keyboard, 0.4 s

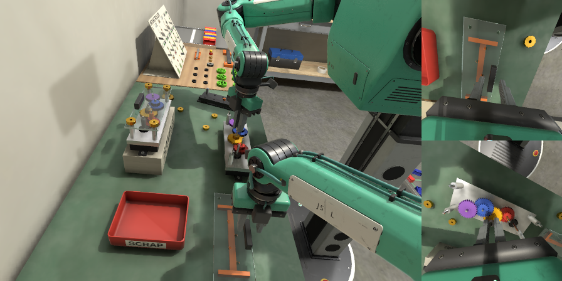R 139 446 654, 0 100 0, 56 0 -83, 12. L 144 495 320, 0 100 0, 100 0 -2, 34. Base. Camera 552, 6 62 78, 99 -10 0

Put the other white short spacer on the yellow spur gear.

R> f4 s2 x12
